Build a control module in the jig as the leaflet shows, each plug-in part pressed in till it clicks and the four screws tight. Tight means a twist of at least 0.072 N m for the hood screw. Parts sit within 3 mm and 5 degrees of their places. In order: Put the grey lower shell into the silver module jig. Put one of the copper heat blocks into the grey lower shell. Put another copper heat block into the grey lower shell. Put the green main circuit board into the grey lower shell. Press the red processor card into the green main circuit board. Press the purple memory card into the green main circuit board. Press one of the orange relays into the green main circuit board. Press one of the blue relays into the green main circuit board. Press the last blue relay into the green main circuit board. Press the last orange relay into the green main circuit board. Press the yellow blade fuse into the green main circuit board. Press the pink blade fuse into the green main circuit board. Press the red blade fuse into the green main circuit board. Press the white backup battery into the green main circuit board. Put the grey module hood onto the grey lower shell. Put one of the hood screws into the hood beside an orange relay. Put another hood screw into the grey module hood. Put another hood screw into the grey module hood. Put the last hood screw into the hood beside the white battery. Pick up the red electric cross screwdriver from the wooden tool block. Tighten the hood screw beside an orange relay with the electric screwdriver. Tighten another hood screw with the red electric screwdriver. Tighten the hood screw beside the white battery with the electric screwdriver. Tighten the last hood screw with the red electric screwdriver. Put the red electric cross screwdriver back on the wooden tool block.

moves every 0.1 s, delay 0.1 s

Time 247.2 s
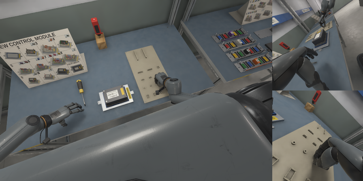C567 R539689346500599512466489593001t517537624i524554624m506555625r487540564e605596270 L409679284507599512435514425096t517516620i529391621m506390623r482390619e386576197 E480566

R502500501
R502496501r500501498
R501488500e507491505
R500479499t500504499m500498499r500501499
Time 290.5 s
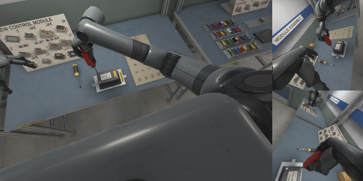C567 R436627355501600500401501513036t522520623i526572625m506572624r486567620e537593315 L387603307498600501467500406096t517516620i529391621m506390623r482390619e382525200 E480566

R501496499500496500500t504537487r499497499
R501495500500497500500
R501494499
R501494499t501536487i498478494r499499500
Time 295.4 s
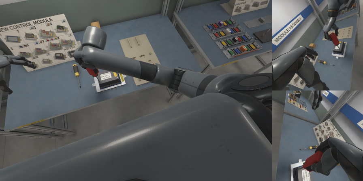C567 R441626338499600504409498541036t516520624i526571625m506572624r485569621e545604306 L387603307498600501467500406096t517516620i529391621m506390623r482390619e382525201 E480566

hold
hold
hold
R501507501
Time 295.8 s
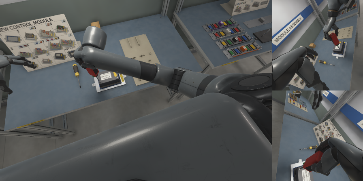C567 R441626338499600503409498541036t516520624i526571625m506572624r485569621e545604306 L387603307498600501467500406096t517516620i529391621m506390623r482390619e382525201 E480566

hold
hold
hold
R501507501
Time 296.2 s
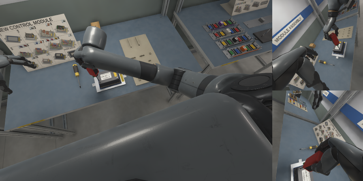C567 R441626338499600503409498541036t516520624i526571625m506572624r485569621e545604306 L387603307498600501467500406096t517516620i529391621m506390623r482390619e382525201 E480566

hold
hold
hold
R501507501
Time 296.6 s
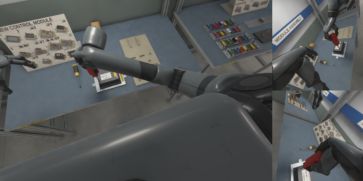C567 R441626338499600503409498541036t516520624i526571625m506572624r485569621e545604306 L387603307498600501467500406096t517516620i529391621m506390623r482390619e382525201 E480566

Rt505537488i499481495r499495499
hold
hold
hold
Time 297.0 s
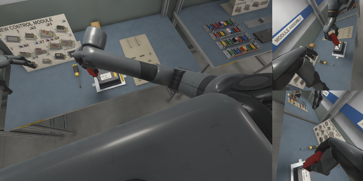C567 R441627338499600503409498541036t517520624i526572625m506572624r485569621e545604305 L387603307498600501467500406096t517516620i529391621m506390623r482390619e382525201 E480566

hold
hold
hold
hold
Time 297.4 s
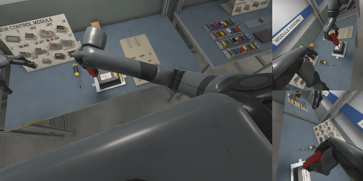C567 R441627338500600503409498541036t517520624i526572625m506572624r485569621e545604305 L387603307498600501467500406096t517516620i529391621m506390623r482390619e382525201 E480566

hold
hold
hold
hold
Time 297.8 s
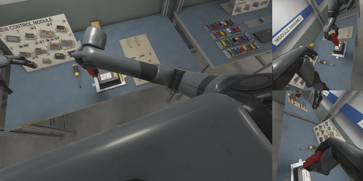C567 R441627338500600503409498541036t517520624i526572625m506572624r485569621e545604305 L387603307498600501467500406096t517516620i529391621m506390623r482390619e382525201 E480566

hold
hold
hold
R501506500
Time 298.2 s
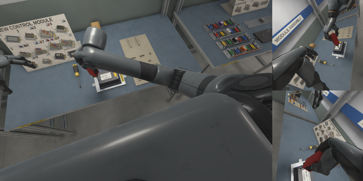C567 R441627338500600503409498541036t517520624i526572625m506572624r485569621e545604305 L387603307498600501467500406096t517516620i529391621m506390623r482390619e382525201 E480566

hold
hold
hold
hold
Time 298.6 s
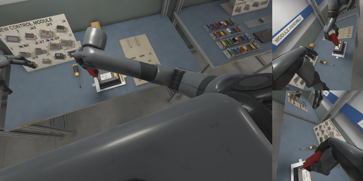C567 R441627338500600503409498541036t517520624i526572625m506572624r485569621e545604305 L387603307498600501467500406096t517516620i529391621m506390623r482390619e382525201 E480566

hold
hold
hold
R500506501
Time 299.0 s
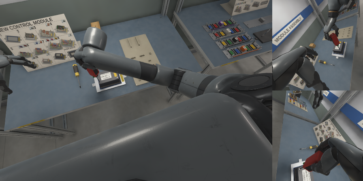C567 R441627338500600503409498541036t517520624i526572625m506572624r485569621e546604305 L387603307498600501467500406096t517516620i529391621m506390623r482390619e382525201 E480566

hold
hold
hold
hold
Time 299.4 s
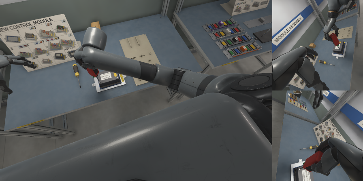C567 R441627338500600503409498541036t516520624i526571625m506572624r485569621e545604305 L387603307498600501467500406096t517516620i529391621m506390623r482390619e382525201 E480566

hold
Rt510538487i499484495m500486494r499494498
Ri500485495r499493498
Rt515539487i500486496r499493498
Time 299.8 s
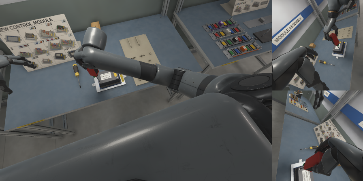C567 R441627338499600503408498540035t510519623i525568624m506573624r485572621e545604306 L387603307498600501467500406096t517516620i529391621m506390623r482390619e382525201 E480566

Rt517539487i500487497r499494498
Ri500487497r499494498
Rt517539487i500487496r499494499
R501505502500502500500t518539487i500486496r499495499
R502503502500496500500i500486496r499495499
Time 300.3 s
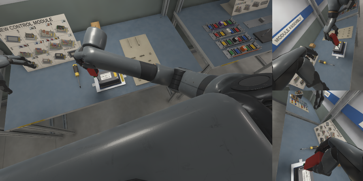C567 R441627338500600503408498539036t510519623i526569624m506573624r485572620e545604306 L387603307498600501467500406096t517516620i529391621m506390623r482390619e382525201 E480566

R502501501500489499500t518539487i499486496r499494499
R502499501500486500500i499485496r499495499
R502498500500486500500i499483496r499495499
R501497499500489500500t511537487i499481495r499496499
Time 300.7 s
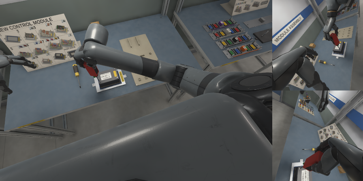C567 R442627338500600503403499523036t517520624i526571625m506573624r485570620e547601308 L387603307498600501467500406096t517516620i529391621m506390623r482390619e382525201 E480566

R501497499500491500500t508536487r499496499
R500496499500494501500t506536487i499479494r499497499
R500495499500495501500t504536487r499498500
R501495499500495500500t502536487r499498500
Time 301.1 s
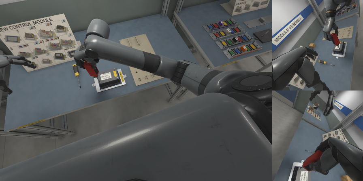C567 R442627338499600503400499508035t523520624i526573625m506572624r486567620e548599310 L387603307498600501467500406096t517516620i529391621m506390623r482390619e382525201 E480566

R501495499501496500500i499478494r499499500
R501497499500498500500t501536487r499498500
R501497500t501536487r499498500
Rt500536487r499498500
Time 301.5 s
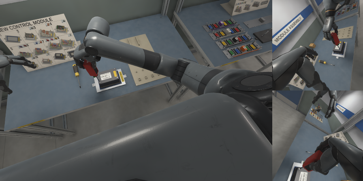C567 R442626337499600503400499501035t523520624i526573625m506571624r486566620e548598312 L387603307498600501467500406096t517516620i529391621m506390623r482390619e382525201 E480566

Rr499498500
Ri499478494r499497499
Rt500536487i499479494r499497499
R501498499
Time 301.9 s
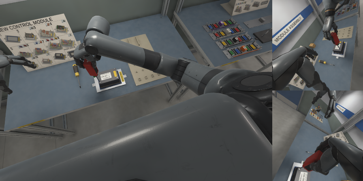C567 R442625338499600502400499501035t521520624i526573625m506572624r486567620e548598312 L387604307498600501467500406096t517516620i529391621m506390623r482390619e382525201 E480566

R501492500i499479494r499497500
R503486501i499479494r499497499
R513486504500504500500
R523492506500508500500
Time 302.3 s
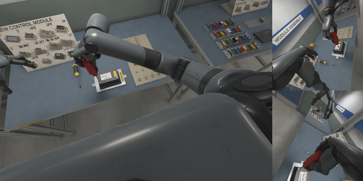C567 R443622338499600503400499502035t520520624i526573625m506572624r486567621e548597312 L387604307498600501467500406096t517516620i529391621m506390623r482390619e382525201 E480566

R530496508500511500500t500536487i499479494r499497499
R533498510500512500500i499479494r499497500
R534499511500512499500i499479494r499497500
R532499511500512499500i499480494m500486495r499497499
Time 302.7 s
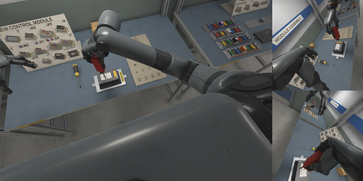C567 R453620341499600503401499514036t519520624i526572625m506572624r486568620e558599310 L387604307498600501467500406096t517516620i529391621m506390623r482390619e382525201 E480566

R529500511500512500500i499480494r499495499
R525502509500510500500i499480494r499495499
R517505506500506499500t503536488i499480495r499496499
R508506503i499480495r499496499
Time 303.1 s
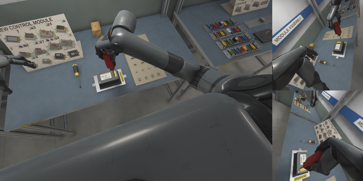C567 R467621347499600503406499534036t517520623i526572625m506572624r485569621e568601306 L387604307498600501467500406096t517516620i529391621m506390623r482390619e382525201 E480566

R502504501500501500500i499480495r499496499
hold
hold
hold
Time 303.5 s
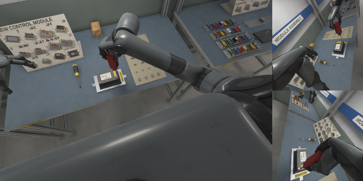C567 R469623348500600502407499536036t517520624i526572625m506572624r485569621e569602304 L387603307498600501467500406096t517516620i529391621m506390623r482390619e382525201 E480566

R499500499500503500500
R498502499500506500500
R499504499
R500504499
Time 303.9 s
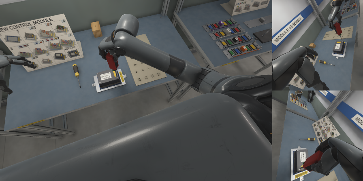C567 R469624347500600502408499539036t517520624i526572625m506572624r485569621e568602304 L387603307498600501467500406096t517516620i529391621m506390623r482390619e382525201 E480566

R500505500
R500506501
R500506500i499480494r499496499
R501507500
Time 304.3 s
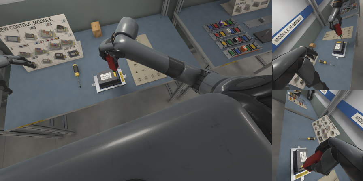C567 R469626347500600503409499541036t517520624i526572625m506572624r485569621e569603303 L387604307498600501467500406096t517516620i529391621m506390623r482390619e382525201 E480566

R501508500
R501508501
Rt502536488i499481495r499496499
Ri499481495r499496499
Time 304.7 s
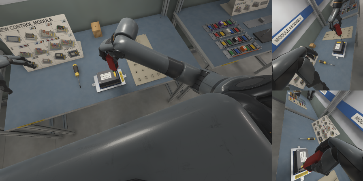C567 R468626348500600503409498541036t517520623i526572625m506572624r485569620e568603304 L387603307498600501467500406096t517516620i529391621m506390623r482390619e382525201 E480566

R502508501i499481495r499496499
Ri499481495r499496499
Rt504536488i499481495r499496499
R501508501i499481495r499496499
